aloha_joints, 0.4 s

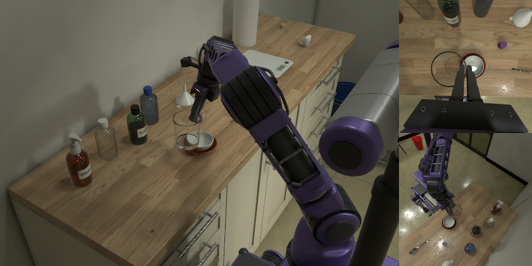R joints -43 32 -86 107 -129 -63 -55, 491 -151 137, 33 2 -94, -7 -100 -4, 5. Torso joints 66. Camera -115 718 857, 45 -67 -59, -83 -56 -1
[-0.750, 0.561, -1.492, 1.870, -2.246, -1.101, -0.954, 0.06, 0.066]

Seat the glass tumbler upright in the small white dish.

[-0.576, 0.588, -1.443, 1.837, -2.216, -1.104, -0.942, 0.00, 0.066]
